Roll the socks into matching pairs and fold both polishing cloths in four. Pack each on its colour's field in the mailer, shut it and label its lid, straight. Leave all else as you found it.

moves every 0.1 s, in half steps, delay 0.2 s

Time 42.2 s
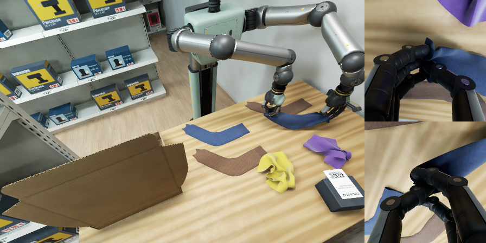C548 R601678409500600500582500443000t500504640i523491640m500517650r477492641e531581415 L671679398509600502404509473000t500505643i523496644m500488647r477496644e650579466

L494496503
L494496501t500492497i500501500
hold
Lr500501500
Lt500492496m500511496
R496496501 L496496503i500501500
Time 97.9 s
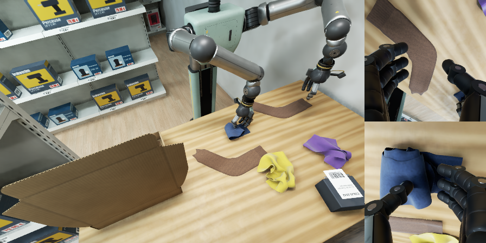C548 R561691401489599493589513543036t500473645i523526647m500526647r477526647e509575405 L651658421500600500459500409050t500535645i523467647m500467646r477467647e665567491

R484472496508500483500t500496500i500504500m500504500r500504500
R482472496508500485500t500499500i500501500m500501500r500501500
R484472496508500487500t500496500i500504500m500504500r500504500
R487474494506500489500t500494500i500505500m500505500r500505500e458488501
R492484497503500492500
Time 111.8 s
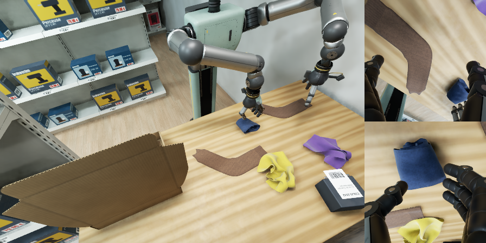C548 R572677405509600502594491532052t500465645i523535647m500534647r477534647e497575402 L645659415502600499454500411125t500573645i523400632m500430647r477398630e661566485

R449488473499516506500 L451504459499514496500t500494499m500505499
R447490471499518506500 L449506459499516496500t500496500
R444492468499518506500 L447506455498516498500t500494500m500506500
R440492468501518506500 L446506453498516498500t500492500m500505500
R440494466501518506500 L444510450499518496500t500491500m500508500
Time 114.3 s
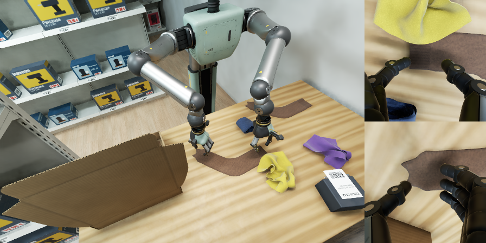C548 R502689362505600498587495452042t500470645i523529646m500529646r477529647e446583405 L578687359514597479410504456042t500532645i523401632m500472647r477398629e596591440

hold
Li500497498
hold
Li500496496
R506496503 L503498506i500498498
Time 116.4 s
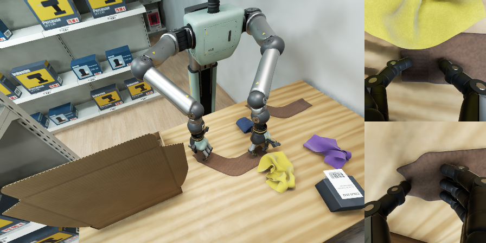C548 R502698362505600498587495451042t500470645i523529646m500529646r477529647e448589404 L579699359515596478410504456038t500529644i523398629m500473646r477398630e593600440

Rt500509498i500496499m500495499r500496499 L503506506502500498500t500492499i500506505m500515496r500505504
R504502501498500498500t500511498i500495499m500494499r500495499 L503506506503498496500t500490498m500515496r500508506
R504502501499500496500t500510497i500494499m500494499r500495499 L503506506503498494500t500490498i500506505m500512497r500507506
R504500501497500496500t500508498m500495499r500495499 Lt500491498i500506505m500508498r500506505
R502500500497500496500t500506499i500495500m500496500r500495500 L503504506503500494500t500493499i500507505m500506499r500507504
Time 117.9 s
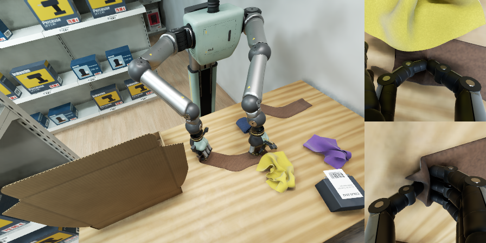C548 R503700361512599493586486452007t500489641i523514645m500514645r477514645e443591406 L578699359521596481411511455000t500509641i523417643m500496643r477414642e581606440

Rt500502500i500498500m500498500r500498500 Lt500495499i500502501r500503501
Rt500502500i500498500m500498500 Li500502501r500501500
Rt500502500i500498500m500497500r500498500 Lm500508497r500501500
Rt500502500i500497500r500498500 Lr500502501
Rt500502500r500497500
Ri500497499m500497499 Lt500495498
Rt500503499m500496499 Lm500509496
Ri500497499r500498499
Rt500503499r500498499
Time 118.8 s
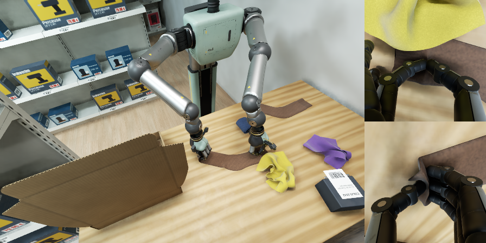C548 R504699361513599493586486452002t500493642i523509645m500512646r477509645e443591406 L578699359521596481411511455000t500509642i523422645m500496644r477422645e582606440

hold
Rr500498500
Rt500503499 L507502509t500495499i500498499m500507497r500498499
L507496511502500502500t500499501i500488494m500501500r500488493
Rm500495499 L509490511501500504500t500506502i500482489m500492502r500484491
Rt500504499i500499500 L509484509499500506500t500508502i500483490m500488503r500479486
L507482509499502506500t500506502i500488491m500491502
Rr500498500 L505486509501502508500t500507501i500490492m500491501r500490492
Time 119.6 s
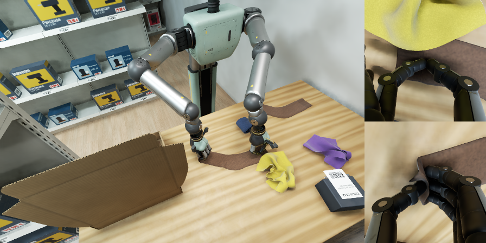C548 R504699361512599493586486452001t500493642i523508644m500512646r477508645e443591406 L579698359518597482411509455004t500512644i523407637m500491645r477407637e587603440

Ri500499500 L505490511501502508500t500503501m500496501
Rm500494498 L509494509t500506500m500495500
Rt500504498i500498500 L509498509501500504500t500503500m500498500
Rt500505498r500498499 L507498509t500506500m500495500
L505500509t500508500m500493500
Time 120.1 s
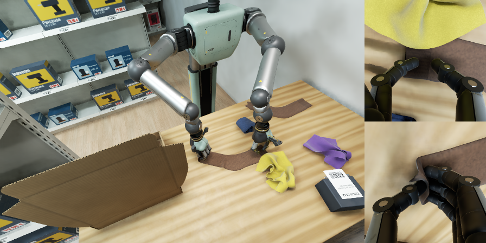C548 R504699361512599493586486452001t500493642i523507645m500512646r477507645e443591406 L580696361514597482410505456018t500519645i523398629m500483647r477398629e594599440

L503506506t500509500m500491500
L501512504m500493500
L501514504
L501514504
L502512502
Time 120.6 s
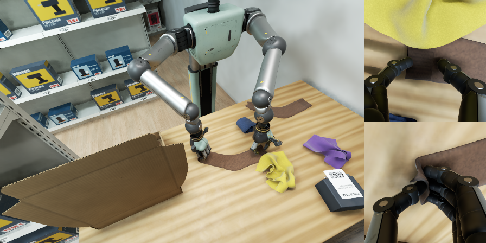C548 R503699361513599493586486452001t500493642i523506645m500512646r477507645e443591406 L581698362513598483410504456037t500528645i523398629m500473647r477398629e596601440

L501512504t500502500
L503510504t500503501
L503510504502500500500t500504501
hold
Lt500505502
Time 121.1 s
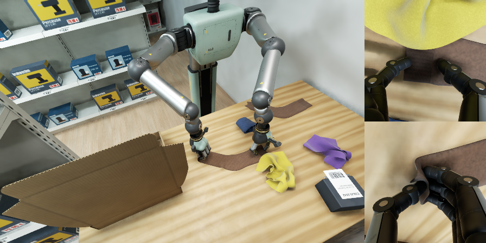C548 R503699361512599493586486452001t500493642i523506645m500512646r477507645e443591406 L581699361512598482410503457037t500527644i523398629m500472647r477398629e595602440

Lt500502501m500502500
Lt500499501i500501501m500506499r500501501
R502500502 L501510504t500494499i500505504m500512497r500505504
L499510504503500496500t500490498i500506505m500517495r500506505
Lt500490498i500506505m500514496r500506505
L501510506503498496500t500491498i500506505m500510497r500506505
L501510506t500493499i500506505m500507499r500506505
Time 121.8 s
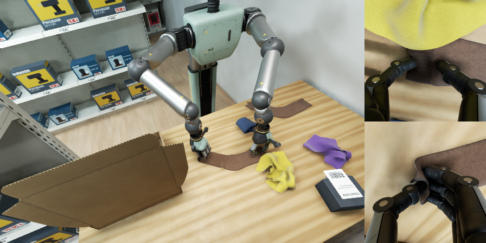C548 R503699361512599493586486452001t500493642i523506645m500512646r477507645e443591406 L580699361512598482410503457019t500522643i523402633m500485643r477402633e593602440

L501508508503498496500t500494500i500507505m500505499r500507505
L501508508t500495500i500507504m500505499r500506504
L501508508503500496500t500496500i500504503m500504499
L501508508t500496500i500505503m500504499r500504502
Lt500497501i500505503m500504500r500504502
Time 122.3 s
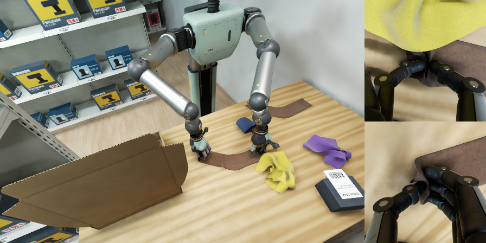C548 R503699361512599493586486452001t500493642i523506645m500512646r477506645e443591406 L579700360514598483410505456002t500513641i523410639m500493642r477410639e590604440

Lt500499501i500502501m500502500r500504502
L505508509t500500502i500502501m500500501r500505502
Lt500501502m500499501r500504502
Li500499499r500501500
Lt500498501i500499499m500504499
Lt500496500i500501500m500507498r500501500
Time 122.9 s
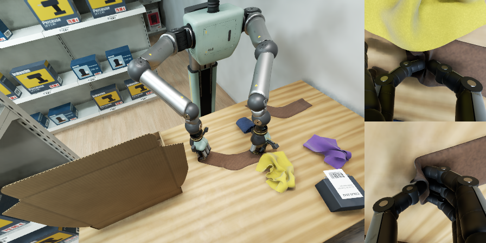C548 R503699361512599493586486452001t500493642i523506645m500512646r477507645e443591406 L579700360514598484410506456001t500511642i523415642m500492644r477418643e588604440

Lt500495499i500503502m500508497r500503501
Lt500495499i500505502m500509497r500503502
Lr500503502
hold
Lt500494499i500503501m500509496
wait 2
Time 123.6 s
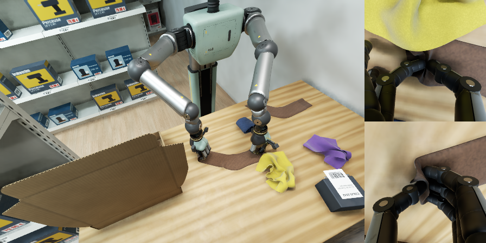C548 R503699361512599493586486452001t500493642i523506645m500512646r477507645e443591406 L579699360514598484410506456000t500511642i523422644m500493644r477422645e588604440

R501494508 L500506514
R500486516 L495498522502500498500t500494498m500510496
R499478520 L492488527504500501500
R499472522502500502500 L492476529t500494498
R501470524501500504500 L492468527502500500500t500496499m500506498r500501500
R503470527503500506500 L495470526504500501500t500499500i500499500m500502499r500499500
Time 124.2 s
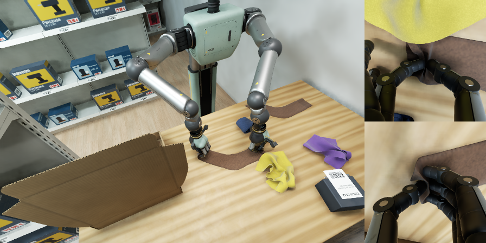C548 R503697364512599493587486452001t500493642i523506645m500512646r477506645e441590407 L578698364514598485410507456000t500510643i523422645m500493644r477422645e592601440

R503472523503500506500 L495472526i500497499r500497498
R505474521503500506500 L497472524504500503500t500498500i500496498m500503499r500495498
R506476519503500506500 L499474522i500496498r500496498
R506478517503500504500 L502476518
R503486510 L500486512502500500500i500497499r500498499
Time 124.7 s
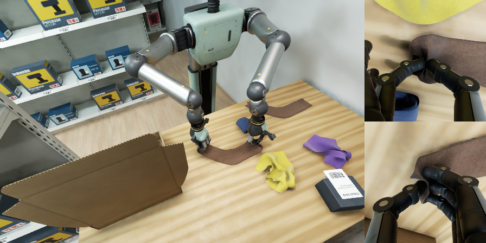C548 R504689370506600496587493451001t500493642i523506645m500512646r477506645e442585407 L576690370513598488410507456001t500511644i523419643m500492645r477418643e600593440

R499494504502500502500 Lm500504499
Re511494495
R502500502 Lt500497499
hold
R501498504 Lm500504498
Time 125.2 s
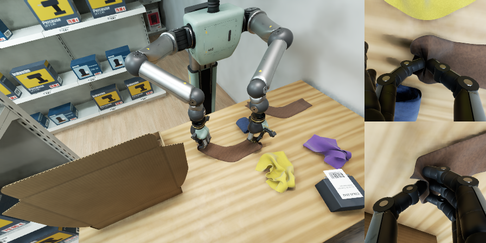C548 R504687371505600498587495451001t500493642i523506645m500512646r477506645e443584407 L576688371513598489410507456000t500511644i523416642m500492645r477416643e600592440

hold
hold
R501498504
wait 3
R503478508 L503478508
R506456515 L506458513
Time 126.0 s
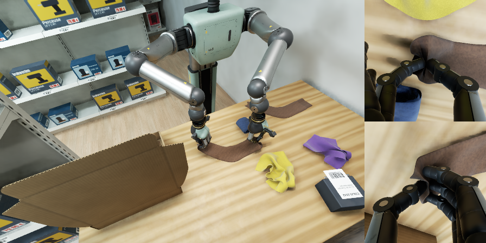C548 R504687371505600498587495451001t500493642i523506645m500512646r477506645e443584407 L576688371513598489410507456000t500510644i523416642m500492645r477416643e600592440

R510446519 L510446515
R512446520 L512444518e515456508
R516448520 L518446520e519446513
R521448523 L519448523
R525452525e512474500 L523452525e524460515
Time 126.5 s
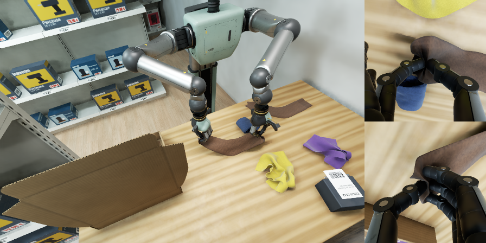C548 R506676375505600497587495451001t500493642i523506645m500512646r477506645e441580408 L578676374513598488410507456000t500510644i523416642m500492645r477416643e605584441

R529456526e516474498 L527456526e524456517
R533464528e521480497 L533464526e530464518
R536470531e523478495 L535470529
R546472536e535468494 L544474532
R555472539e543464494 L552476535
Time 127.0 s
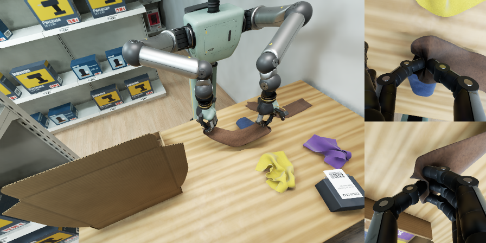C548 R514665381505600498587495451001t500493642i523506645m500512646r477506645e444573409 L585665380513598488410507456000t500510644i523416642m500492645r477416643e613571446

R561474544e550472490 L561478540
R567478545e554480489 L565480543
R568484547e558486487 L567484545
R569488545e562490488 L565488543
R565494543e562490490 L563494541
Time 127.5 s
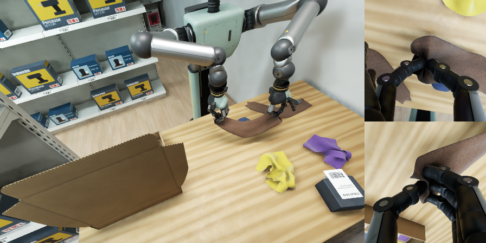C548 R529658392505600498587495451001t500493642i523506645m500512646r477506645e455565407 L600659390513598488410507456000t500510644i523416642m500492645r477416643e629565455

R563498545 L565500541
R565500545 L567500541
R567500543 L569500541
R565502541 L569500541
R563502541 L566500537
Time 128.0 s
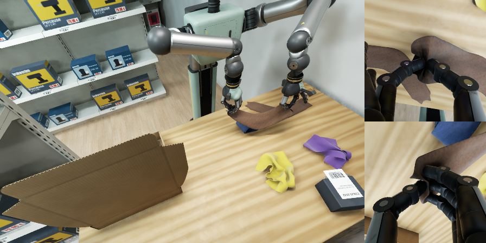C548 R549658404504600498587495451001t500493642i523506645m500512646r477506645e476563404 L620659401513598488410507456000t500510644i523416642m500492645r477416643e647564469

R563502543e570498505 L566500537
R561502542e567494509 L564502537
R559502540 L562502536
R558502538500500498500 L560504534
R556504534 L556504532502500500500e523504537
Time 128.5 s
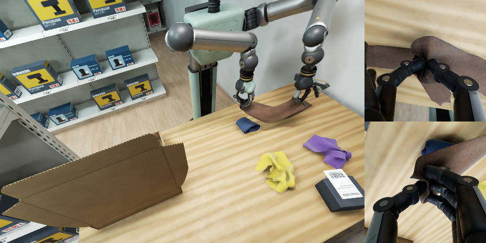C548 R565658414504600498587495451001t500493642i523506645m500512646r477506645e491562405 L637659410513598488410507456000t500510644i523416642m500492645r477416643e657565480

R552506531 L553504529
R551510529 L549508525504500501500
R549514527498500498500 L548516522506500501500
R545522524499500496500 L544522520508500501500
R542528522499502496500 L542524520508500501500
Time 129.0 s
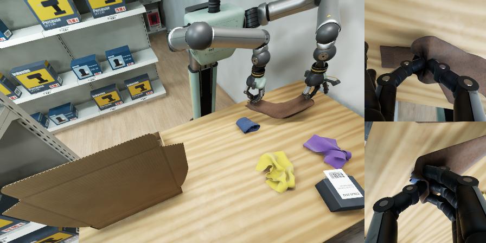C548 R581661422505600498587495451001t500493642i523506645m500512646r477506645e508565408 L652662417512599491410507457000t500510644i523416642m500492645r477416643e664567490

R538532519e545518514 L538528519506500501500
R536532519498500498500 L534528519506500501500
R532530518499500496500 L532530518506500501500
R526528516 L526528516504502501500
R515516508498500498500 L515516510
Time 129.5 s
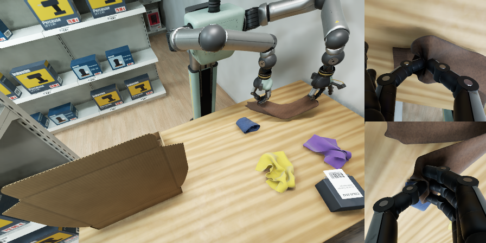C548 R593669428507600497587492451001t500493642i523506645m500512646r477506645e520569412 L664670422511599497410508457000t500510644i523416642m500492645r477416643e666571492

R503504504
hold
hold
hold
L498498500
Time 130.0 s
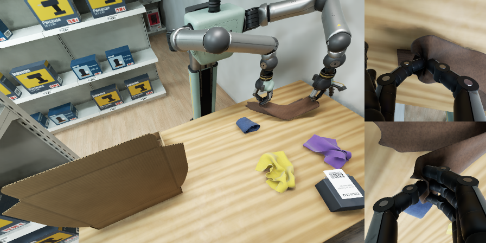C548 R596672429508600496587491451001t500493642i523506645m500512646r477506645e524573413 L667673424510599498410509458000t500510644i523416642m500492645r477416643e667573493

R496500499
hold
hold
hold
hold
